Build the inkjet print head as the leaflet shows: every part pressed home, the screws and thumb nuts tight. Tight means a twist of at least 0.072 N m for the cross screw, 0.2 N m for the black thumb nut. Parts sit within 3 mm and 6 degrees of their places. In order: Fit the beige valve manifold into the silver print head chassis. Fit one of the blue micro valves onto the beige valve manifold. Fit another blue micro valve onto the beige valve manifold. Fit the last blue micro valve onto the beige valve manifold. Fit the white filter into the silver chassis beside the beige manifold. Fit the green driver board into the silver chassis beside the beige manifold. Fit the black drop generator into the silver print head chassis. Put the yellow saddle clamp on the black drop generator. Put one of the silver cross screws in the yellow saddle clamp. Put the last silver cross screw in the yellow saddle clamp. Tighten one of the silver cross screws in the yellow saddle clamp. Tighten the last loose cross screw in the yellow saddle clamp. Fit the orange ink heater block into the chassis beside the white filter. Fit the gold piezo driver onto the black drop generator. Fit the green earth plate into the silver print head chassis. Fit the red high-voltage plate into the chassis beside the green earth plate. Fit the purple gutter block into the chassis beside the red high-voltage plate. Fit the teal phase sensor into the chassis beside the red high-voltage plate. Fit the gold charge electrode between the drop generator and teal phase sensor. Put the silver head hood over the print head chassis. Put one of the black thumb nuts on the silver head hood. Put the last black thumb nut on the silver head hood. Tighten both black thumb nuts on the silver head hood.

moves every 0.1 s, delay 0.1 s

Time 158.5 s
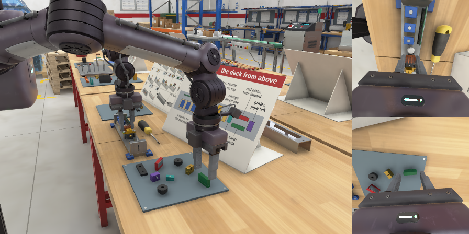C521 R520602412500600500553500415052e458507379 L456603494500600500593500537025e417504550

L498500501
hold
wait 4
L498501500
L498503500
L498504500
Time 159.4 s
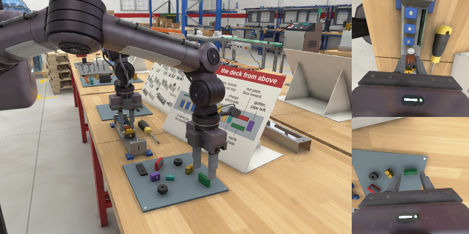C521 R520602412500600500553500415052e457507379 L456604494500600500593500537025e417505550

L499504500
L499504501
L498503501
L498503501
L498505501
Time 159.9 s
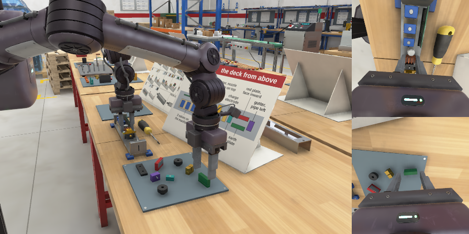C521 R520602412500600500553500415052e457507379 L456606494500600500593500537025e417506550

L499504500
L499504500
L499502500
L499501500500500500500
L499500500
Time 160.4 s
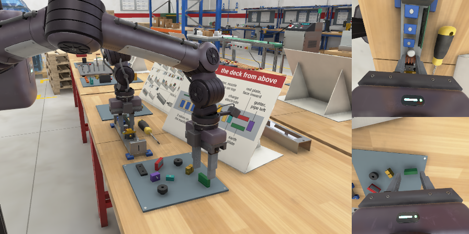C521 R520602412500600500553500415052e458507379 L456607494500600500593500537025e418507549

hold
hold
L499500500500500500515
L499500500500500500507
hold
hold
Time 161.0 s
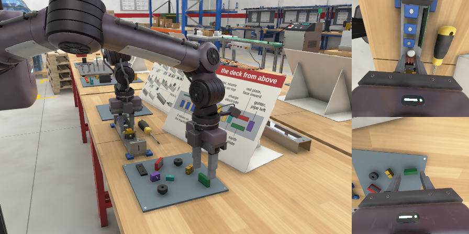C521 R520602412500600500553500415052e458507379 L456607494500600500593500537031e418507549

hold
hold
hold
hold
L498493501
L498486502e497490501
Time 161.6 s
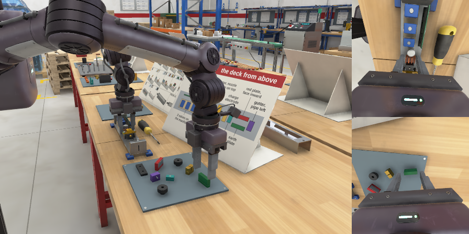C521 R520602412500600500553500415052e457507379 L456607494499600500593500537032e418507549

L499479505
L500477512500501500493
L500479527500503500500
L500483543500505500500
L500489553500505500500
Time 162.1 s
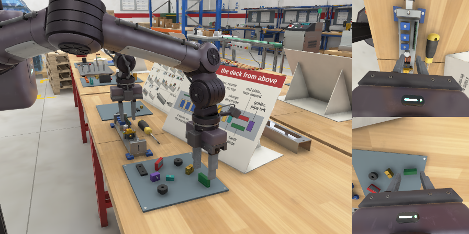C521 R520602412500600500553500415052e457507379 L456596502500600500594500534025e413500554

L499494558500505500500e476493528
L499496559500505500500e475492525
L501497559500505500500
L503498559501504500500
L503500560501504500500
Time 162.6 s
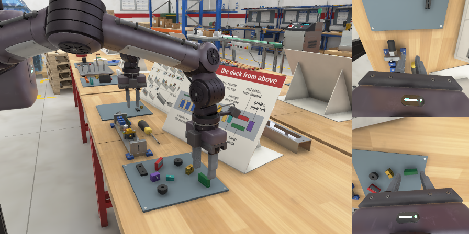C521 R520602412500600500553500415052e457507379 L457594534500600500597500525025e399496570

L503503559500505500500
L502507557500505499500
L501510555501505499500
L501512551501504500500e497513507
L502513540500504500500e501516505
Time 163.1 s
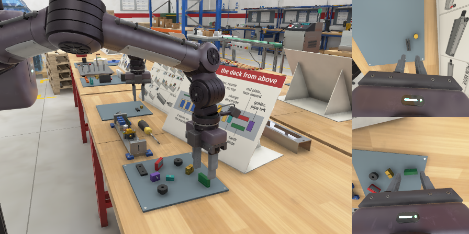C521 R520602412500600500553500415052e457507379 L459597565500600500599500516025e391499578

L501513528500503500500e503517504
L500511516501502500500e503513502
L499509508
L499506503
L499503501
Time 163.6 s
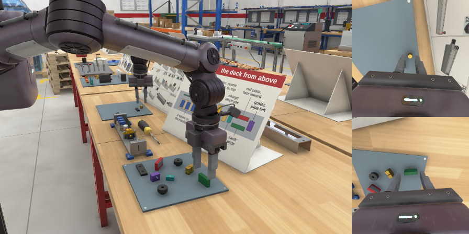C521 R520602412500600500553500415052e457507378 L460604577500600500599500512025e390506580

hold
L498500500
L498500500
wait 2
L498503500
L498507501
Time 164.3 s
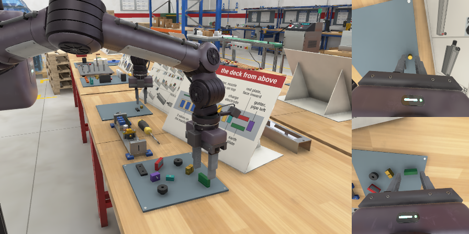C521 R520602412500600500553500415052e457507378 L460605577500600501599500512025e390506580

L498508501
L499508500
L499506500
L499503500
L498501500e501508501
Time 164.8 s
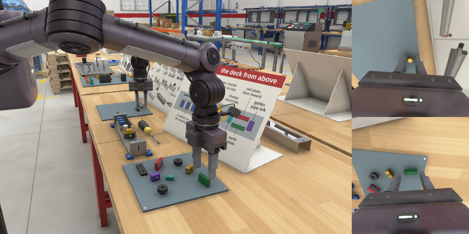C521 R520602412500600500553500415052e457507378 L460609577500600501599500512025e391508580

Le500510502
hold
hold
L499500500
L499500500500500499475
hold
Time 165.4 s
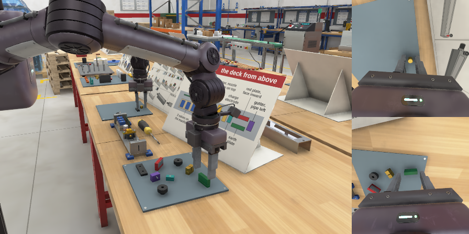C521 R520602412500600500553500415052e457507378 L460609577500600501599500512025e391511581

hold
hold
hold
hold
hold
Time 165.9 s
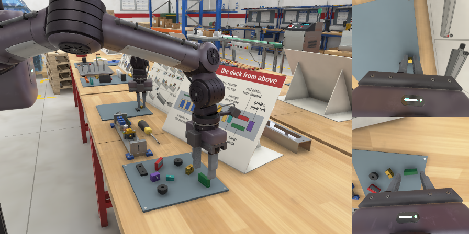C521 R520602412500600500553500415052e457507378 L460609577501600501599499512012e390511581

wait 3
L498492498
L498484493
L498479479500498500500
L498478464500496501500
L498479450500495500500
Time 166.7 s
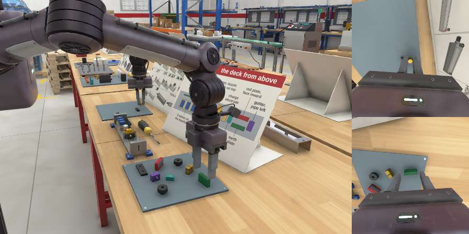C521 R520602412500600500553500415052e457507378 L459604573501600501599499513012e389508581

L498482441500495500500e514489488
L497485437500495500500e520483481
L497489436499495500500e523487478
L497492436499495500500e525494477
L498495437499495500500e527491471
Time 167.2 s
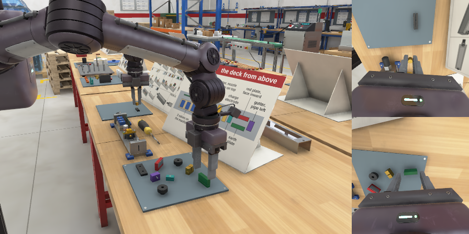C521 R520602412500600500553500415052e457507379 L459595541501600501597499523012e396501574

L498497438500495500500e527491468
L497499439500495500500e527498467
L497502440499495500500
L497505443499495500500
L497508454499496500500
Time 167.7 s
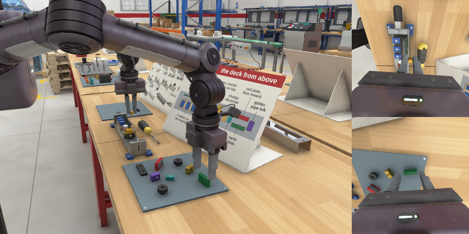C521 R520602412500600500553500415052e457507379 L458594507500600501595499532012e411499558

L498509466500497500500
L498509480500498499500
L497507490
L497505497499499500500
L498503500
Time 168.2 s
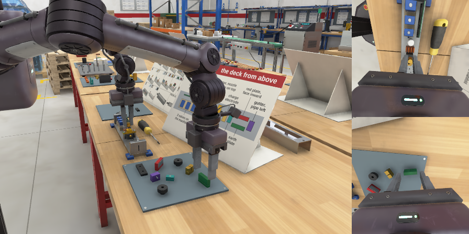C521 R520602412500600500553500415052e457507379 L458599490501600501593499537012e418504547

hold
hold
hold
hold
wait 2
L498501500
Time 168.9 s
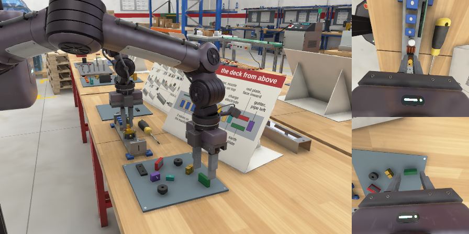C521 R520602412500600500553500415052e457507379 L458600490500600500593500538012e418505547

L498503500
L498503500
L499503500
L499503501
L498504501
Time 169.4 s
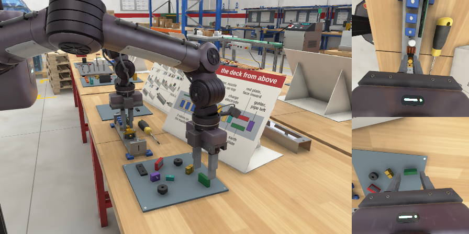C521 R520602412500600500553500415052e457507379 L458601489500600501593500538012e419505547

L498504501
L498503500
L498503500
L498503500
L498502500
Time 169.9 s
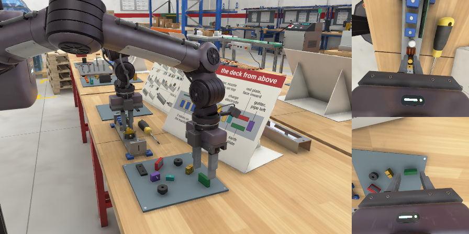C521 R520602412500600500553500415052e457507379 L457603490501600501593499538012e419506547

L498501500
hold
hold
L498500500500501500514
L498500500500501500507
L498500500500500500500
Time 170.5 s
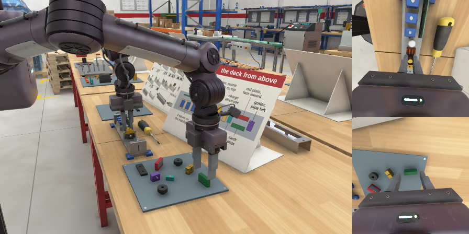C521 R520602412500600500553500415052e458507379 L457603490500600501593499537012e419506547

hold
hold
hold
hold
hold
R499503501
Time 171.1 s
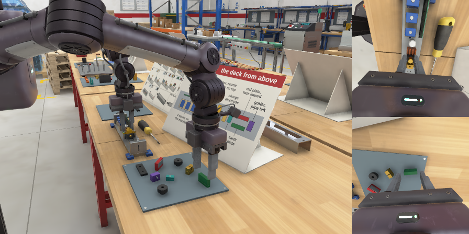C521 R520602412500600500553500415052e457507379 L457603489500600501593499537019e419506547

R499506501
R499507500e503509502
R499507500e503511501
R498508499
R498507500
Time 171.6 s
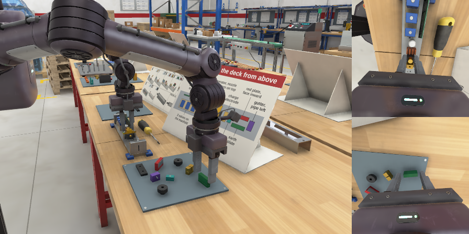C521 R520605412500600500553500415052e458510379 L457603489500600501593499537019e419506547

R498505500 L498500501
R499503501
hold
R498499501
R498499500500500500460
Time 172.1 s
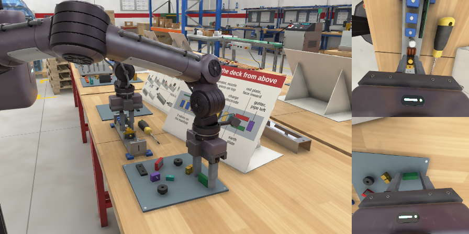C521 R521608412500600500553500415052e459511379 L457603489500600501593499537019e419506547

R498499500500500500460
R498499501500500500460
hold
hold
R499499500500500500460
